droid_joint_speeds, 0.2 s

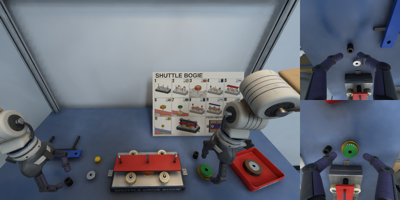R joints 117 32 -116 122 -63 11 -2, 336 -201 64, 0 9 -100, -100 -1 0, 62, tips 0 -40 146, 0 39 147. L joints 117 57 -118 129 -65 11 -18, 310 284 56, 0 -21 -98, 100 1 0, 32, tips 0 25 146, 0 -24 147. Torso joints 471. Base. Camera 111 1 506, 81 -1 -59, -1 -100 0

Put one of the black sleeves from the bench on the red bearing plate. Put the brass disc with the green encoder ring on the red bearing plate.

[0.00, 0.00, 0.00, 0.00, 0.00, 0.00, 0.01, 0.50, 0.000, 0.000, 0.000, 0.000, 0.000, 0.000, -0.05, 0.05, -0.02, 0.00, 0.04, -0.06, -0.06, 0.74, 0.000, 0.000, 0.000, 0.000, 0.000, 0.000, 0.000, 0.000, 0.000, 0.00]
